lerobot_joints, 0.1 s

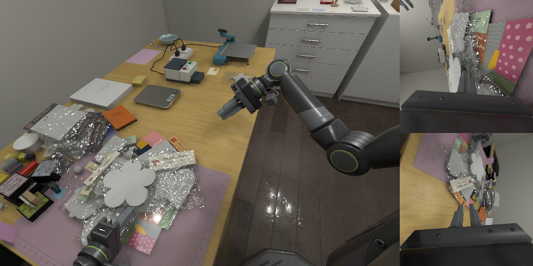R joints 30 -7 85 48 -90 35, 569 34 938, 13 82 -56, 18 54 82, 14. L joints -13 42 80 122 -44 -12, 443 413 798, 73 -56 -38, -24 32 -92, 0. Torso joints 747. Camera 153 265 1352, 65 -22 -73, -39 -92 -6
{"right_j1.pos": 30.1, "right_j2.pos": -6.7, "right_j3.pos": 85.4, "right_j4.pos": 47.6, "right_j5.pos": -90.3, "right_j6.pos": 35.2, "right_grip.pos": 12, "left_j1.pos": -13.0, "left_j2.pos": 41.8, "left_j3.pos": 80.5, "left_j4.pos": 121.7, "left_j5.pos": -44.1, "left_j6.pos": -12.0, "left_grip.pos": 0, "t1.pos": 746.9}

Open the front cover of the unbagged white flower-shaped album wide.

{"right_j1.pos": 30.2, "right_j2.pos": -6.7, "right_j3.pos": 85.4, "right_j4.pos": 47.6, "right_j5.pos": -90.3, "right_j6.pos": 35.2, "right_grip.pos": 12, "left_j1.pos": -12.8, "left_j2.pos": 41.7, "left_j3.pos": 80.7, "left_j4.pos": 121.2, "left_j5.pos": -44.0, "left_j6.pos": -11.4, "left_grip.pos": 0, "t1.pos": 746.9}
